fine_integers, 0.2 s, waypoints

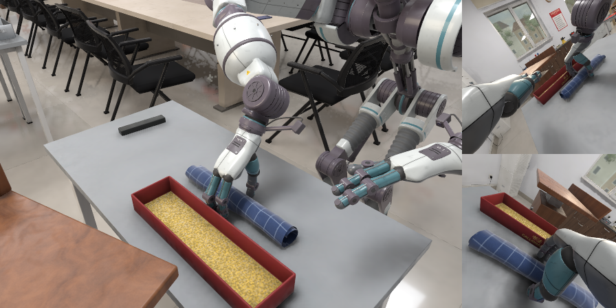R 872 88 804, 0 0 -100, 100 3 0, 72, tips 21 12 153, 30 104 155, 6 104 155. L 757 379 893, 35 -14 -93, -86 35 -38, 35, tips 73 -128 92, 38 -177 120, 6 -189 126. Base. Camera 1303 581 1363, -54 -64 -55, -76 65 -2
87168,8831,80403,-21909,-22496,-43,7155,2148,1200,15325,2964,10360,15473,567,10430,15475,75701,37936,89282,-16150,23939,-4634,3472,7261,-12807,9169,3772,-17702,11985,650,-18937,12557,0,0,0

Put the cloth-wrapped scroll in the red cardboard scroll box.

87067,8837,80103,-21903,-22495,-42,7204,2165,1220,15323,2962,10383,15473,569,10393,15473,75706,37938,89282,-16149,23938,-4633,3453,7217,-12828,9165,3764,-17616,12062,650,-18906,12612,8,13,1
